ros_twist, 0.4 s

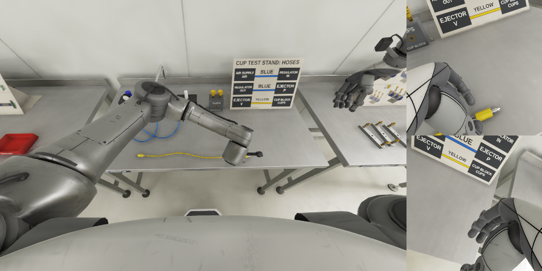R 479 -521 1165, -50 13 -86, 83 -21 -52, 43, tips 14 21 134, 25 80 135, 7 80 135, -11 81 131. L 439 -218 863, -10 -36 -93, -99 4 9, 15, tips 16 -29 122, 18 -73 124, 7 -47 80, -11 -43 71. Base. Camera 127 -6 1505, 57 -1 -82, -2 -100 0

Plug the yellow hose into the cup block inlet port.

right_twist: {linear: {x: 0.000, y: 0.001, z: 0.001}, angular: {x: 0.00, y: 0.00, z: 0.00}}
right_gripper: {position: 0.043}
right_thumb: {thumb_x: 0.000, thumb_y: 0.000, thumb_z: 0.000}
right_index: {index_x: 0.000, index_y: 0.000, index_z: 0.000}
right_middle: {middle_x: 0.000, middle_y: 0.000, middle_z: 0.000}
right_ring: {ring_x: 0.000, ring_y: 0.000, ring_z: 0.000}
left_twist: {linear: {x: 0.000, y: -0.011, z: -0.052}, angular: {x: 0.01, y: 0.00, z: 0.00}}
left_gripper: {position: 0.015}
left_thumb: {thumb_x: 0.000, thumb_y: 0.000, thumb_z: 0.000}
left_index: {index_x: 0.000, index_y: 0.000, index_z: 0.000}
left_middle: {middle_x: 0.000, middle_y: 0.000, middle_z: 0.000}
left_ring: {ring_x: 0.000, ring_y: 0.000, ring_z: 0.000}
cmd_vel: {linear: {x: 0.000, y: 0.000}, angular: {z: 0.000}}
